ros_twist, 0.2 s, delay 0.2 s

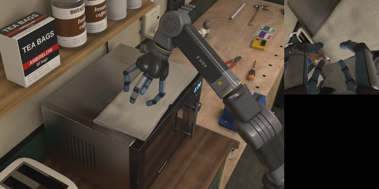R 469 -245 380, 41 5 -91, -72 62 -30, 65, tips 0 -40 147, 40 0 147, 0 41 147, -41 0 147. Camera 702 626 1093, -21 -76 -62, -97 25 3

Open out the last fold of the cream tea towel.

twist: {linear: {x: -0.185, y: -0.090, z: -0.064}, angular: {x: -0.01, y: 0.03, z: 0.62}}
gripper: {position: 0.065}
thumb: {thumb_x: 0.000, thumb_y: 0.000, thumb_z: 0.000}
index: {index_x: 0.000, index_y: 0.000, index_z: 0.000}
middle: {middle_x: 0.000, middle_y: 0.000, middle_z: 0.000}
ring: {ring_x: 0.000, ring_y: 0.000, ring_z: 0.000}
